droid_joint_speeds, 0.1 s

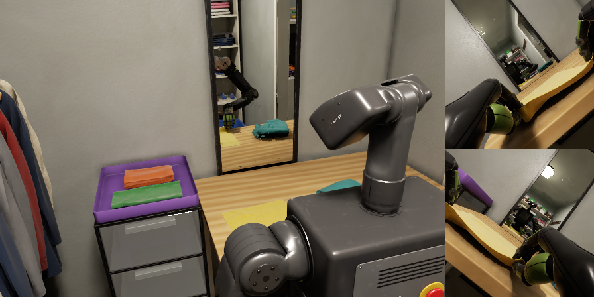R joints 12 39 -53 112 -50 -40 86, 487 -108 824, 69 18 -70, 68 17 72, 0, tips 16 43 122, 21 56 125, 4 54 125, -12 51 122, -28 53 109. L joints -3 19 -29 111 -36 -23 50, 489 83 822, 69 -19 -70, -67 19 -72, 0, tips 9 -52 119, 20 -48 124, 3 -59 128, -12 -47 122, -28 -49 110. Torso joints 407. Base. Camera -407 357 1580, 90 -19 -40, -23 -97 -6

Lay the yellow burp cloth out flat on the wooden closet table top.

[-0.05, 0.02, 0.01, 0.01, -0.05, 0.01, 0.04, 1.00, 0.000, 0.000, 0.000, 0.000, 0.000, 0.000, 0.000, 0.000, 0.000, 0.000, 0.000, 0.000, 0.000, 0.000, 0.000, -0.07, -0.03, 0.00, 0.04, -0.06, -0.02, -0.01, 1.00, 0.000, 0.000, 0.000, 0.000, 0.000, 0.000, 0.000, 0.000, 0.000, 0.000, 0.000, 0.000, 0.000, 0.000, 0.000, 0.000, 0.000, 0.000, 0.00]
